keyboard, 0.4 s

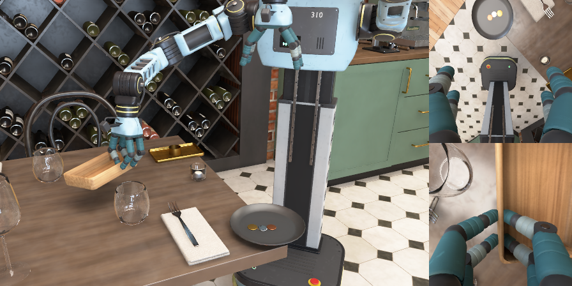R -247 477 1032, -7 98 -18, -83 5 55, 0, tips 19 -8 130, 19 7 131, -19 7 130, -19 -8 130. L 140 181 989, 0 100 0, -93 0 36, 112, tips 19 66 131, 19 -66 131, -19 -66 131, -19 66 131. Camera 582, 0 37 93, 100 0 0

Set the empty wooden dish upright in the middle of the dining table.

R> a19 f47 s1 q3 j2 thumb -1 0 1 index 0 0 -1 ring 0 0 1
